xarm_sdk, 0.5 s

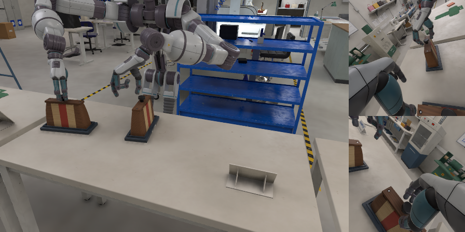R 765 -144 182, 0 -1 -100, 84 55 -1, 49, tips 21 23 153, 34 92 154, 9 93 154. L 745 197 236, 0 0 -100, -66 76 -1, 46, tips 21 -13 152, 22 -103 153, 9 -54 92. Base. Camera 1639 748 627, -84 -31 -44, -35 94 1
right.set_servo_cartesian([764.5, -143.6, 182.2, -179.6, 0.5, 123.3])
right.set_gripper_position(347)
right.move_thumb(21.2, 23.3, 153.0)
right.move_index(34.1, 92.1, 154.2)
right.move_middle(8.6, 92.6, 154.3)
left.set_servo_cartesian([745.0, 196.8, 235.6, -179.7, 0.0, -139.0])
left.set_gripper_position(326)
left.move_thumb(21.1, -12.6, 151.9)
left.move_index(21.5, -103.0, 153.3)
left.move_middle(8.8, -54.3, 92.3)
base.move(0.0, 0.0, 0.0)

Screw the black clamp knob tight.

right.set_servo_cartesian([765.9, -144.5, 181.6, -179.9, 0.1, 151.5])
right.set_gripper_position(346)
right.move_thumb(21.4, 23.4, 153.0)
right.move_index(33.7, 92.5, 154.2)
right.move_middle(8.6, 92.5, 154.3)
left.set_servo_cartesian([744.6, 196.5, 234.6, -179.8, -0.1, -139.1])
left.move_thumb(21.2, -12.5, 151.9)
left.move_middle(8.9, -54.1, 92.1)
base.move(-0.1, 0.1, 0.0)
